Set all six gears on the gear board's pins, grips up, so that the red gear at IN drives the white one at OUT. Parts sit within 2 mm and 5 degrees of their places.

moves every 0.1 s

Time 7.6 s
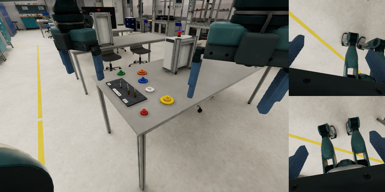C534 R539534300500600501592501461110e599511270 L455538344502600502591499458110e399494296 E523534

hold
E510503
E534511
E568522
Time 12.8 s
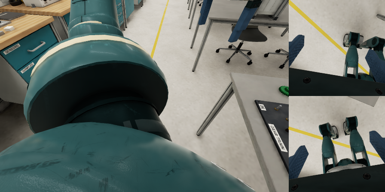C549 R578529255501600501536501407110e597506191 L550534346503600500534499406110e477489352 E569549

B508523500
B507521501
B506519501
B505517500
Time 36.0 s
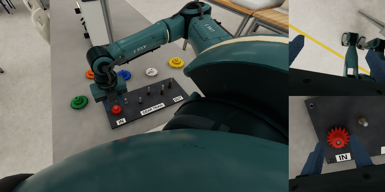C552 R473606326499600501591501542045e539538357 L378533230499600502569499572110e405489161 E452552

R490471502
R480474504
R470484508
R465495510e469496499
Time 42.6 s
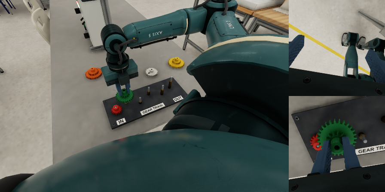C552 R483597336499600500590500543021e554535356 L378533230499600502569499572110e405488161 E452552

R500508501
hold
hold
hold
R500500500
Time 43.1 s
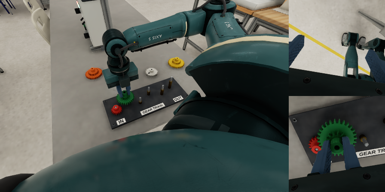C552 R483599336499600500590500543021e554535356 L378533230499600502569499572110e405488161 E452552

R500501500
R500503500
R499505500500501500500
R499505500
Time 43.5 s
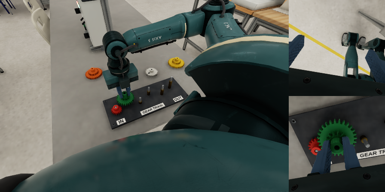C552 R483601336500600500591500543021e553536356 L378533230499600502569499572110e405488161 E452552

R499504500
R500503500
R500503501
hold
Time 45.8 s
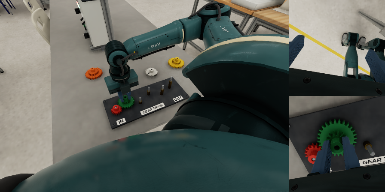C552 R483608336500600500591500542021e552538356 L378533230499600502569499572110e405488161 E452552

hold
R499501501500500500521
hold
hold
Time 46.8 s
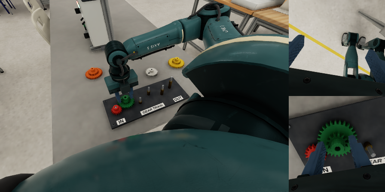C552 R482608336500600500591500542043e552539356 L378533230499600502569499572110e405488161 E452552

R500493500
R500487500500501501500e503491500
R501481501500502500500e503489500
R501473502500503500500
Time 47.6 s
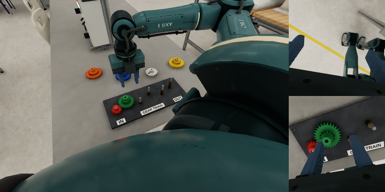C552 R490590345499600501594501533045e562533353 L378533230499600502569499572110e405489161 E452552

R532497534500505500500
R533500534500505500500
R533500534500505499500
R532499534500505499500
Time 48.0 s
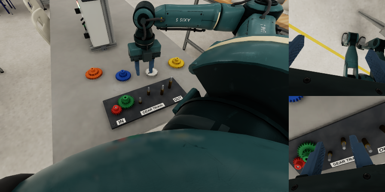C552 R505590359499600500597501526045e576533346 L378533230499600502569499572110e405489161 E452552

R531499535501505500500
R532499535501505500500
R532499535500505500500
R531499535500505500500
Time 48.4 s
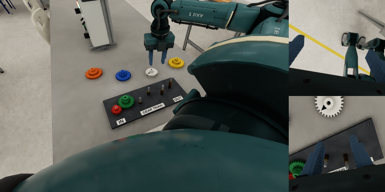C552 R519589375498600500598501519045e584534341 L378533230499600502569499572110e405489161 E452552

R531500535501505499500
R532502535501505499500
R532503535500505500500
R533502536500505500500
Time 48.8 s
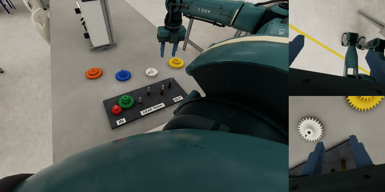C552 R531590388499600500599501512045e586534339 L378533230499600502569499572110e405489161 E452552

R534501536501505500500
R533501535501505500500
R531504533501504500500
R523513526501504499500
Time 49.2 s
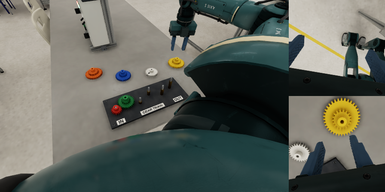C552 R548592405498600501600502504045e585534340 L378533230499600502569499572110e405489161 E452552

R515522518501504499500
R507524509500503500500
R502521503500502500500
R500514501501502500500
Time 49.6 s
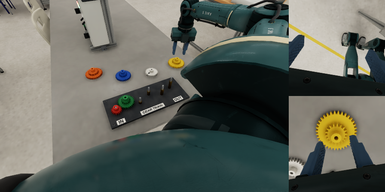C552 R550601408499600501600501500045e582535342 L378533230499600502569499572110e405489161 E452552

R501508500
R501504499
hold
hold
hold
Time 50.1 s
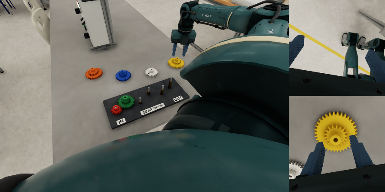C552 R551603408499600501600501499045e583535342 L378533230499600502569499572110e405489161 E452552

R500504499500500500495
R500508499
R499512499
R498514498499500500500
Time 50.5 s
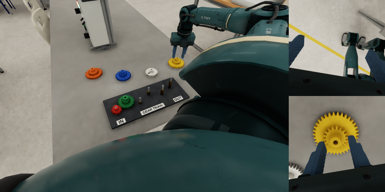C552 R550607407499600501600501499040e582535342 L378533230499600502569499572110e405489161 E452552

R499513498
R500510499
hold
hold
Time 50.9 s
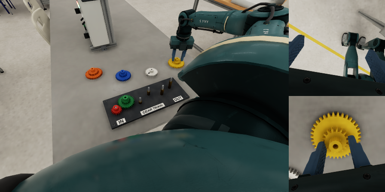C552 R550610407499600501600501499040e581536343 L378533230499600502569499572110e405489161 E452552

R499500500
hold
R500500500500500499495
hold
R500500500500500500495
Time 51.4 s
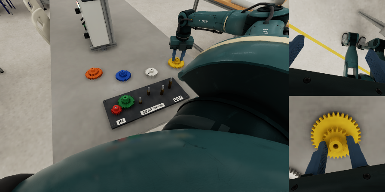C552 R550610407500600501600500499032e581536343 L378533230499600502569499572110e405489161 E452552

R500500500500500500495
R500500500500500500495
R500500500500500500495
R500500500500500500495
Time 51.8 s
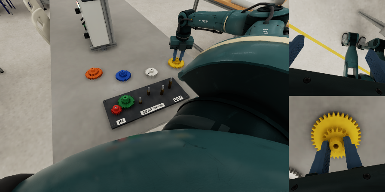C552 R550610407500600501600500499022e581536343 L378533230499600502569499572110e405489161 E452552

R500500500500500500495
R500500500500500500495
hold
R500500500500500500495
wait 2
R500498500
R500496501
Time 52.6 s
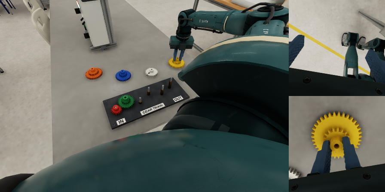C552 R550610407500600500600500499021e581536343 L378533230499600502569499572110e405489161 E452552

R500492501500499500500
R500488500
R500482499500498500500
R500477499500498500500
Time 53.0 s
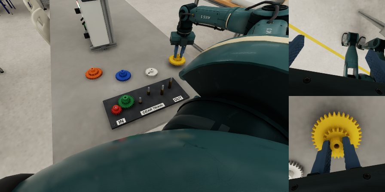C552 R550603407500600501600500501021e582535342 L378533230499600502569499572110e405489161 E452552

R500472499500497500500
R500468499500497500500
R500465500500497500500
R499465499500496500500
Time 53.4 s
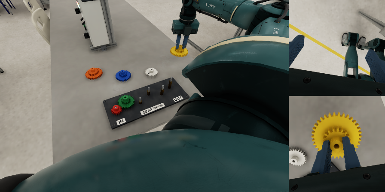C552 R550589407500600501600500506021e584534341 L378533230499600502569499572110e405489161 E452552

R490473489500496500500
R481483478500496500500
R478492472500496500500
R477499469499496500500
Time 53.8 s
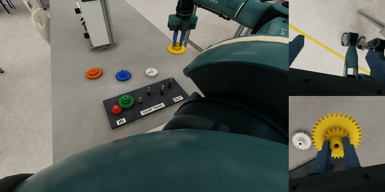C552 R542583397500600501599500512021e586533339 L378533230499600502569499572110e405488161 E452552

R477501468499497500500
R476501468499497501500
R477500468499496501500
R478499468500496500500
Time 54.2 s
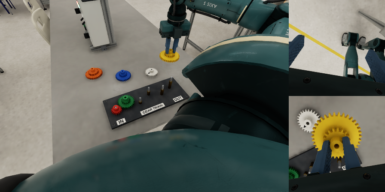C552 R532583383499600501598501518021e589533337 L378533230499600502569499572110e405488161 E452552

R478499468500496500500
R478499468499496500500
R478499467499496501500
R478499467500496501500
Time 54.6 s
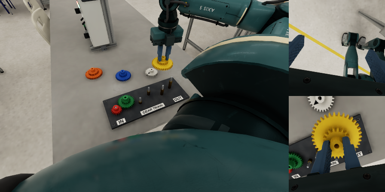C552 R522583369499600501597501524021e589533337 L378533230499600502569499572110e405488161 E452552

R478500468500496500500
R477500469499496500500
R478499469499496500500
R479498469500496500500
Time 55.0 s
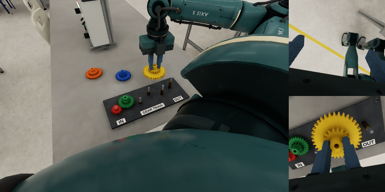C552 R513583357499600500596501529021e585533340 L378533230499600502569499572110e405488161 E452552

R479498469500496500500
R479499469500497500500
R479500469500497500500e481498513 Le500500500
R480501470499496501500
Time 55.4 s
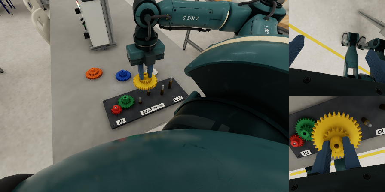C552 R503582342499600501594500535021e577534346 L378533230499600502569499572110e405488161 E452552

R483508476499496501500
R488517482500497500500
R493522490500497500500
R497523497500497500500
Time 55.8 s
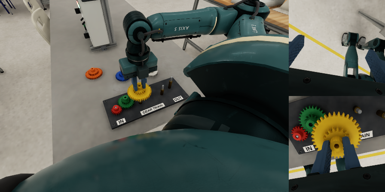C552 R498590335499600500592501540021e571535349 L378533230499600502569499572110e405488161 E452552

R500519501
R500514501500499500500
R500509501
R500505501500499500500
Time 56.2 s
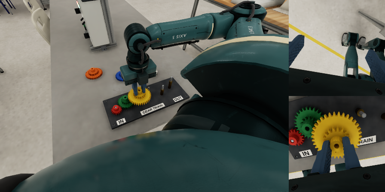C552 R498596335499600500591501541021e570537349 L378533230499600502569499572110e405489161 E452552

R500502500
hold
hold
hold
R501501500
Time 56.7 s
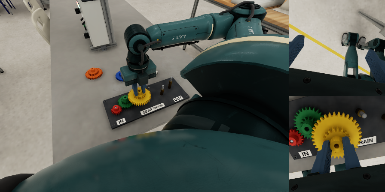C552 R498596335499600500591501541021e570537349 L378533230499600502569499572110e405489161 E452552

R502502501
R501503501
R501504500
R500505499
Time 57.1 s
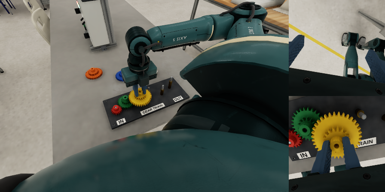C552 R499598335499600500591501541021e571537349 L378533230499600502569499572110e405488161 E452552

R500505499
R500504500
R499503500
hold
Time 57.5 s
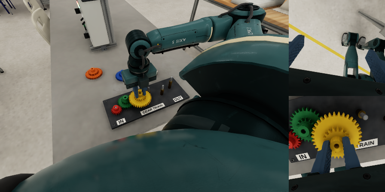C552 R498600335499600500591500541021e571537349 L378533230499600502569499572110e405489161 E452552

hold
hold
R500501500500500501500
R500502500
R500503500
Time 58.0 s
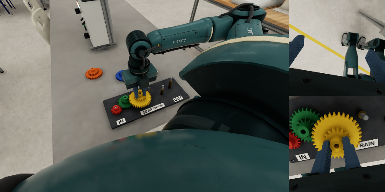C552 R498600335499600500591501541021e571538349 L378533230499600502569499572110e405489161 E452552

R500505500
R500506500
R500505500
R500505500
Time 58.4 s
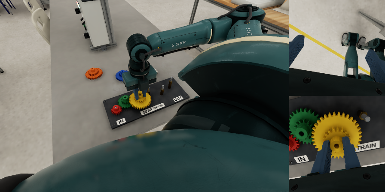C552 R498603335499600500591501541021e571538349 L378533230499600502569499572110e405488161 E452552

R500505500
R500504501
R500503500
hold
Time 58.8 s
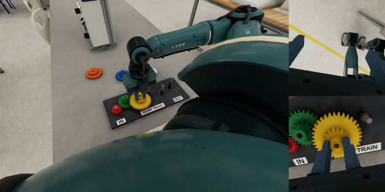C552 R498604335499600500591501541021e571539349 L378533230499600502569499572110e405488161 E452552

hold
R500501500500500500520
hold
hold
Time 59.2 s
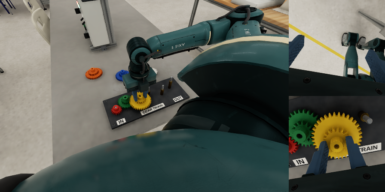C552 R498605335499600501591501541036e571539349 L378533230499600502569499572110e405489161 E452552

hold
hold
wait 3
R500494501500500500503
R500487502
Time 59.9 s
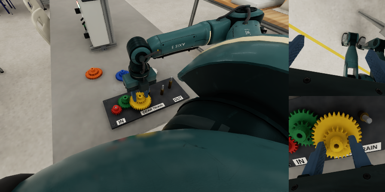C552 R499604336499600501591501541043e571538349 L378533230499600502569499572110e405488161 E452552

R497476505
R493469511
R486478525
R480491538e483496508
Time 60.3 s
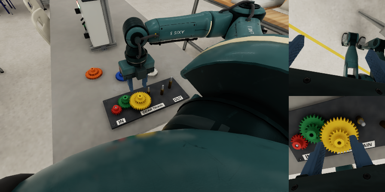C552 R496594340498600501591501541044e569536350 L378533230499600502569499572110e405488161 E452552

R477499544
R476501545
R477502545
R478500545
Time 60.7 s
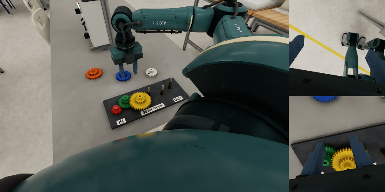C552 R486593359499600500591501541044e559537354 L378533230499600502569499572110e405489161 E452552

R478500543501499500500
R478503540
R482514532
R487525523
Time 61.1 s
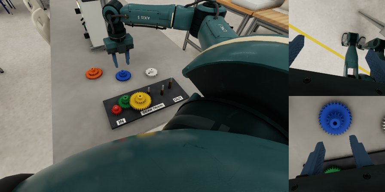C552 R477594377499600500591501542044e547538357 L378533230499600502569499572110e405489161 E452552

R493524513
R498516504
R501508501
R501503500
